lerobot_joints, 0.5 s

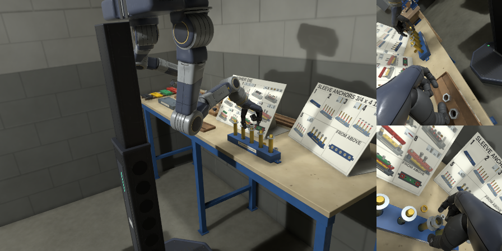R joints 73 -8 -96 97 -29 -67 35, 439 -72 126, 0 0 -100, 98 -17 0, 33, tips 15 13 124, 15 80 125, 7 43 74, -10 41 66, -21 39 59. L joints 77 61 -105 63 107 -74 -110, 384 370 101, 0 0 -100, 0 100 0, 19, tips 17 -23 107, 17 -71 108, 6 -43 74, -10 -40 66, -21 -39 59. Torso joints 809. Base. Camera -357 -979 595, 43 83 -35, 87 -48 -8
{"right_j1.pos": 73.0, "right_j2.pos": -8.4, "right_j3.pos": -96.5, "right_j4.pos": 97.1, "right_j5.pos": -29.2, "right_j6.pos": -66.8, "right_j7.pos": 35.3, "right_grip.pos": 35, "right_thumb_x.pos": 14.9, "right_thumb_y.pos": 13.3, "right_thumb_z.pos": 124.1, "right_index_x.pos": 15.3, "right_index_y.pos": 80.2, "right_index_z.pos": 125.3, "right_middle_x.pos": 6.5, "right_middle_y.pos": 43.3, "right_middle_z.pos": 74.3, "right_ring_x.pos": -10.0, "right_ring_y.pos": 40.6, "right_ring_z.pos": 66.3, "right_little_x.pos": -21.2, "right_little_y.pos": 38.7, "right_little_z.pos": 59.3, "left_j1.pos": 77.0, "left_j2.pos": 61.1, "left_j3.pos": -104.7, "left_j4.pos": 62.7, "left_j5.pos": 107.4, "left_j6.pos": -73.6, "left_j7.pos": -109.7, "left_grip.pos": 20, "left_thumb_x.pos": 16.5, "left_thumb_y.pos": -22.5, "left_thumb_z.pos": 106.8, "left_index_x.pos": 17.0, "left_index_y.pos": -70.7, "left_index_z.pos": 107.7, "left_middle_x.pos": 6.1, "left_middle_y.pos": -43.2, "left_middle_z.pos": 73.9, "left_ring_x.pos": -9.6, "left_ring_y.pos": -39.9, "left_ring_z.pos": 65.7, "left_little_x.pos": -21.1, "left_little_y.pos": -39.1, "left_little_z.pos": 59.2, "t1.pos": 809.1, "forward.pos": 0.0, "left.pos": 0.0, "turn_left.pos": 0.0}

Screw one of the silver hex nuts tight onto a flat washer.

{"right_j1.pos": 71.7, "right_j2.pos": 8.8, "right_j3.pos": -100.0, "right_j4.pos": 99.4, "right_j5.pos": -2.0, "right_j6.pos": -62.1, "right_j7.pos": 17.3, "right_grip.pos": 32, "right_thumb_x.pos": 14.9, "right_thumb_y.pos": 15.3, "right_thumb_z.pos": 124.1, "right_index_x.pos": 15.4, "right_index_y.pos": 78.2, "right_index_z.pos": 125.3, "right_middle_x.pos": 6.5, "right_middle_y.pos": 43.9, "right_middle_z.pos": 73.6, "right_ring_x.pos": -10.0, "right_ring_y.pos": 40.6, "right_ring_z.pos": 66.5, "right_little_x.pos": -21.0, "right_little_y.pos": 38.7, "right_little_z.pos": 59.3, "left_j1.pos": 77.0, "left_j2.pos": 61.1, "left_j3.pos": -104.8, "left_j4.pos": 62.8, "left_j5.pos": 107.3, "left_j6.pos": -73.5, "left_j7.pos": -109.6, "left_grip.pos": 20, "left_thumb_x.pos": 16.7, "left_thumb_y.pos": -23.3, "left_thumb_z.pos": 106.8, "left_index_x.pos": 16.2, "left_index_y.pos": -70.7, "left_index_z.pos": 107.4, "left_middle_x.pos": 6.1, "left_middle_y.pos": -43.3, "left_middle_z.pos": 73.2, "left_ring_x.pos": -9.6, "left_ring_y.pos": -39.9, "left_ring_z.pos": 65.0, "left_little_x.pos": -20.9, "left_little_y.pos": -39.0, "left_little_z.pos": 59.3, "t1.pos": 809.3, "forward.pos": 0.0, "left.pos": 0.3, "turn_left.pos": 0.0}
